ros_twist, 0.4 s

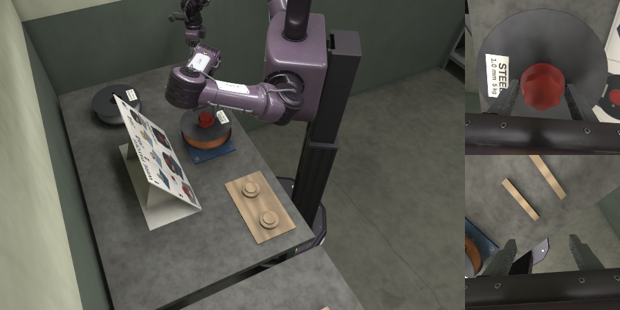R 432 -249 222, 0 0 -100, -4 -100 0, 75. L 347 46 142, 0 0 -100, 83 55 0, 66. Base. Camera 127 1063 1173, 7 -63 -77, -99 -12 1

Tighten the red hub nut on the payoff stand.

right_twist: {linear: {x: 0.000, y: 0.000, z: 0.000}, angular: {x: 0.00, y: 0.00, z: 0.00}}
right_gripper: {position: 0.075}
left_twist: {linear: {x: 0.000, y: 0.000, z: 0.001}, angular: {x: 0.00, y: 0.00, z: -0.01}}
left_gripper: {position: 0.011}
cmd_vel: {linear: {x: 0.000, y: 0.000}, angular: {z: 0.000}}
